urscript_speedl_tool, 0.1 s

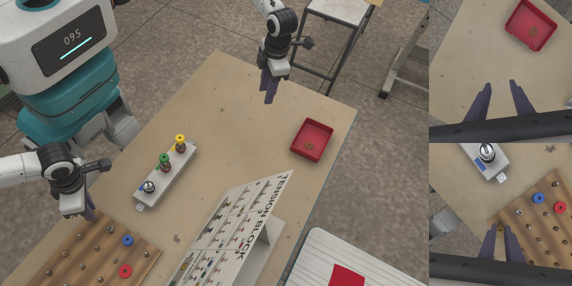R -300 855 356, 0 100 0, 23 0 -97, 18. L 187 786 724, 0 100 0, 21 0 -98, 44. Base. Camera 915, 3 83 56, 100 -3 0

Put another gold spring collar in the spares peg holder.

speedl(in_tool([-0.006, -0.002, 0.057, 0.00, 0.00, 0.00]), a=5) # right
rq_move(228) # right
speedl(in_tool([0.000, 0.000, 0.000, 0.00, 0.00, 0.00]), a=5) # left
rq_move(168) # left
set_base([0.000, 0.000, 0.00])
